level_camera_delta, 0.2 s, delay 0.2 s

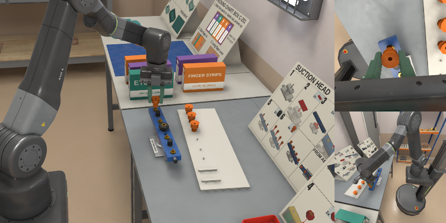R -15 692 1223, 0 100 0, 100 0 -5, 30. Base. Camera 809, 2 52 85, 100 -4 0

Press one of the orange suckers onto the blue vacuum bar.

R499506499500500500470 B500500500
